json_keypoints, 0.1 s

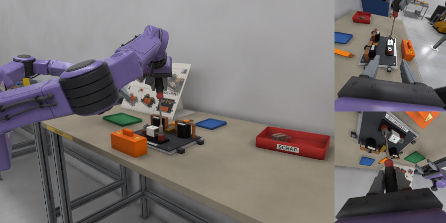R 612 -73 227, 34 58 -74, -86 51 0, 33. L 550 170 143, 23 -87 -44, -97 -26 0, 58. Base. Camera 189 -936 381, 45 86 -25, 88 -47 -2
{"right": {"points": [570.5, -142.1, 315.9, 634.6, -86.1, 227.2, 589.1, -59.3, 227.0]}, "left": {"points": [522.1, 274.0, 196.1, 511.9, 159.8, 143.5, 587.3, 179.7, 143.4]}, "base": [0.0, 0.0, 0.000]}

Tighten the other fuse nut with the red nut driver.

{"right": {"points": [570.1, -142.0, 315.4, 630.0, -84.0, 226.5, 593.2, -61.8, 226.5]}, "left": {"points": [522.0, 274.1, 196.2, 511.7, 159.9, 143.6, 587.1, 179.8, 143.5]}}
